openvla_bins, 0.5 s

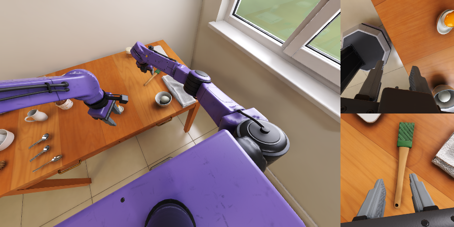R -147 -287 779, 2 10 99, 96 27 -5, 43. L -244 19 499, 0 48 88, 13 -87 48, 47. Camera 1390, 0 -48 -88

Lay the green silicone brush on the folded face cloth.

132 134 149 128 129 130 108 128 128 128 128 128 128 128
